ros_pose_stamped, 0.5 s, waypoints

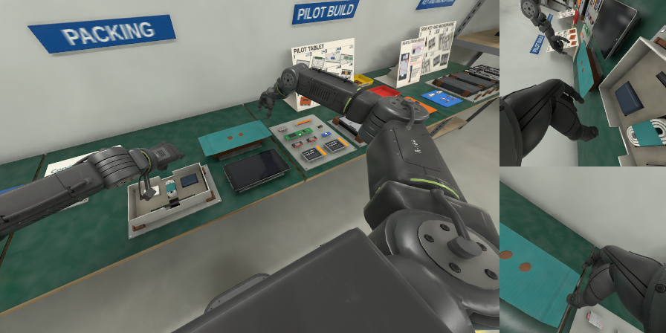R 656 -348 129, 0 19 -98, 100 1 0, 35, tips 13 7 105, 13 74 106, 5 36 62, -8 34 56, -18 33 50. L 552 42 112, 53 6 -84, -31 94 -13, 32, tips 13 -8 104, 13 -70 105, 6 -36 62, -9 -34 55, -18 -33 50. Base. Camera 124 -33 524, 57 -27 -77, -43 -91 0
right_pose: {position: {x: 0.6561, y: -0.3484, z: 0.1292}, orientation: {x: -0.699, y: -0.708, z: -0.070, w: 0.068}}
right_gripper: {position: 0.0350}
right_thumb: {thumb_x: 0.0128, thumb_y: 0.0073, thumb_z: 0.1045}
right_index: {index_x: 0.0127, index_y: 0.0735, index_z: 0.1055}
right_middle: {middle_x: 0.0049, middle_y: 0.0361, middle_z: 0.0623}
right_ring: {ring_x: -0.0085, ring_y: 0.0335, ring_z: 0.0557}
right_little: {little_x: -0.0181, little_y: 0.0326, little_z: 0.0501}
left_pose: {position: {x: 0.5522, y: 0.0417, z: 0.1122}, orientation: {x: -0.168, y: 0.945, z: -0.017, w: 0.279}}
left_gripper: {position: 0.0323}
left_thumb: {thumb_x: 0.0126, thumb_y: -0.0083, thumb_z: 0.1041}
left_index: {index_x: 0.0127, index_y: -0.0701, index_z: 0.1053}
left_middle: {middle_x: 0.0057, middle_y: -0.0362, middle_z: 0.0624}
left_ring: {ring_x: -0.0086, ring_y: -0.0342, ring_z: 0.0552}
left_little: {little_x: -0.0181, little_y: -0.0328, little_z: 0.0501}
base: {forward: 0.0000, left: 0.0000, turn_left: 0.000}

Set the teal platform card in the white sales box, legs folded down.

right_pose: {position: {x: 0.6561, y: -0.3491, z: 0.1152}, orientation: {x: -0.699, y: -0.708, z: -0.070, w: 0.068}}
right_gripper: {position: 0.0326}
right_thumb: {thumb_x: 0.0127, thumb_y: 0.0077, thumb_z: 0.1044}
right_index: {index_x: 0.0127, index_y: 0.0704, index_z: 0.1047}
right_middle: {middle_x: 0.0057, middle_y: 0.0361, middle_z: 0.0625}
right_little: {little_x: -0.0173, little_y: 0.0324, little_z: 0.0503}
left_pose: {position: {x: 0.5832, y: 0.0053, z: 0.1153}, orientation: {x: -0.352, y: 0.917, z: -0.035, w: 0.183}}
left_gripper: {position: 0.0324}
left_thumb: {thumb_x: 0.0127, thumb_y: -0.0081, thumb_z: 0.1041}
left_index: {index_x: 0.0127, index_y: -0.0703, index_z: 0.1053}
left_middle: {middle_x: 0.0057, middle_y: -0.0362, middle_z: 0.0625}
left_ring: {ring_x: -0.0086, ring_y: -0.0342, ring_z: 0.0553}
left_little: {little_x: -0.0178, little_y: -0.0329, little_z: 0.0504}
